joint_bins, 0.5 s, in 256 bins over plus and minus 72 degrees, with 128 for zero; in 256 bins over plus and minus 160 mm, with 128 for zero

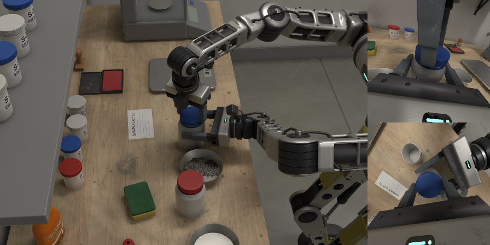R joints 104 -3 -112 37 -66 99 -20, 556 -61 1020, -12 -14 -98, -83 55 2, 63. L joints 94 5 -124 97 -2 -73 -56, 562 -61 978, 95 -27 -14, -27 -96 1, 75. Torso joints 406. Camera 629 915 1959, -4 -71 -71, -100 6 -1

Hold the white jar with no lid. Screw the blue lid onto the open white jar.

127 131 126 122 146 127 220 121 128 128 128 128 128 128 128 144 128
